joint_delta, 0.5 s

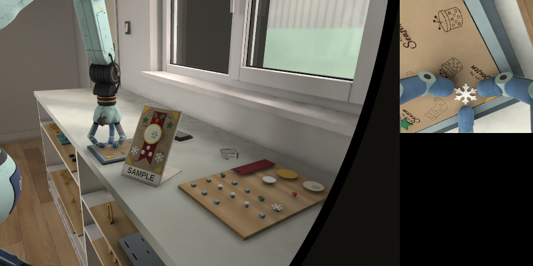R joints -27 36 120 -14 16 -80, 337 195 9, 0 0 -100, -52 86 0, 30, tips 0 -24 133, 19 11 133, -20 11 133. Torso joints 258. Base. Camera 60 -740 373, 55 78 -31, 83 -56 4

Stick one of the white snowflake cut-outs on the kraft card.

R500495501503504497502t500499500i501500500m499500500 B500500500
